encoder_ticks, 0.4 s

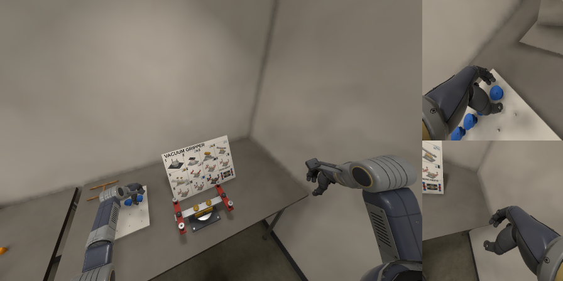R joints 82 51 -54 123 43 -105 27, 393 -391 366, 0 0 -100, 92 -39 0, 44, tips 15 18 124, 24 76 125, 6 76 125, -10 40 66, -22 39 59. L joints 36 30 -21 54 22 -47 -19, 586 381 48, 0 0 -100, -100 -8 0, 57, tips 15 -11 124, 24 -82 125, 6 -83 125, -10 -41 66, -22 -39 60. Torso joints 777. Base. Camera 120 -6 801, 79 -5 -61, -7 -100 0
2983,2630,1438,3447,2532,849,2358,44,15,18,124,24,76,125,6,76,125,-10,40,66,-22,39,59,2457,2390,1804,2659,2301,1519,1831,57,15,-11,124,24,-82,125,6,-83,125,-10,-41,66,-22,-39,60,777,0,0,2048

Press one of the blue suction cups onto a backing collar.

2984,2629,1438,3448,2532,849,2358,44,15,18,124,24,76,125,6,77,125,-10,40,66,-21,39,59,2454,2389,1806,2633,2308,1544,1821,57,15,-10,124,24,-83,125,6,-82,125,-10,-41,65,-22,-39,60,777,0,0,2048
